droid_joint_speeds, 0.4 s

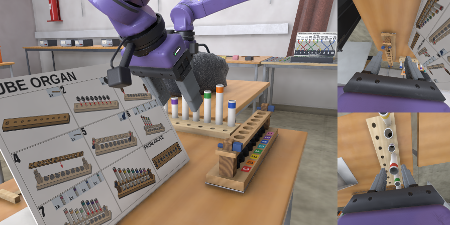R joints 97 31 61 58 85 85 -6, 636 -279 180, -1 0 -100, 6 -100 0, 42. L joints 111 76 53 126 -48 -62 -46, 380 180 216, -7 -57 -82, 99 -11 0, 62. Torso joints 815. Base. Camera 117 603 330, 54 -80 -27, -83 -55 -2

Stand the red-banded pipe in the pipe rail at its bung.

[-0.07, -0.02, 0.01, -0.04, 0.01, -0.06, 0.02, 0.55, 0.00, 0.00, 0.00, 0.00, 0.00, 0.00, 0.00, 0.34, 0.000, 0.000, 0.000, 0.000]
